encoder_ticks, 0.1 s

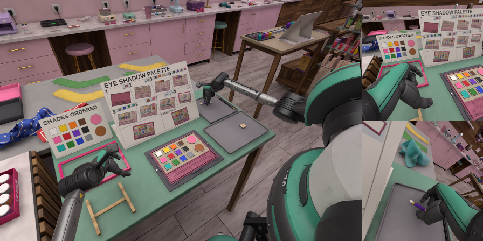R joints 22 46 -6 65 23 -58 37, 514 -589 22, 0 0 -100, 71 -70 0, 12, tips 15 27 124, 16 66 125, 7 43 74, -10 40 66, -22 39 59. L joints 65 40 -81 84 -90 33 -156, 539 31 107, -20 -53 -82, -94 35 0, 45, tips 15 -6 124, 15 -87 126, 6 -44 74, -10 -40 66, -22 -39 59. Torso joints 382. Base. Camera 171 262 658, 39 -65 -66, -85 -53 3
2298,2567,1980,2785,2311,1386,2472,12,15,27,124,16,66,125,7,43,74,-10,40,66,-22,39,59,2787,2504,1128,3005,1027,2429,271,45,15,-6,124,15,-87,126,6,-44,74,-10,-40,66,-22,-39,59,382,0,0,2048

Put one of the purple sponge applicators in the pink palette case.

2299,2563,1978,2778,2308,1394,2472,12,15,28,124,16,66,125,7,43,74,-10,40,67,-21,39,59,2787,2504,1128,3005,1027,2429,271,45,15,-6,124,15,-88,126,6,-44,74,-10,-40,66,-21,-39,59,382,0,0,2048
